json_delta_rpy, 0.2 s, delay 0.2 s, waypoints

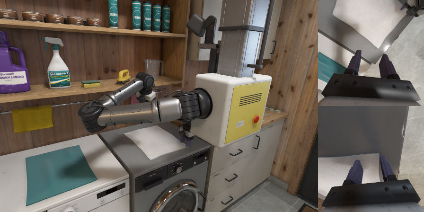R 340 -82 34, 9 0 -100, -100 1 -9, 46. L 393 194 312, 21 -23 -95, -90 -42 -10, 48. Base. Camera -472 722 653, 78 -55 -31, -57 -82 4

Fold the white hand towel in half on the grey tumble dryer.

{"right": {"position": {"x": 0.0, "y": 0.1, "z": 0.1}}, "left": {"position": {"x": -26.8, "y": -3.5, "z": -111.7}, "rotation": {"roll": 8.4, "pitch": 2.7, "yaw": -12.1}}, "base": {"forward": 0.1, "left": -0.6, "turn_left": 0.0}}
